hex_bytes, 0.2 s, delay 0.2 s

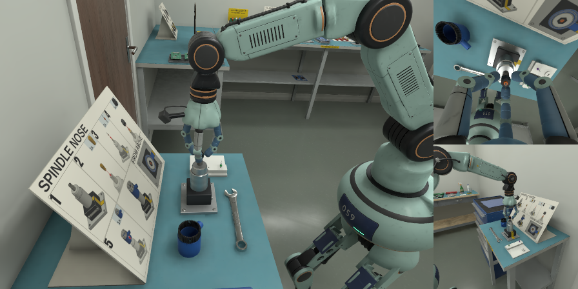R -15 391 562, -1 100 -1, 11 1 99, 25, tips 0 -20 146, 17 10 147, -18 10 147. Camera 553, 4 54 84, 100 -7 0

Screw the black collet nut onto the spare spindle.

8048038017F280D25ED3F800800800800800800800800800
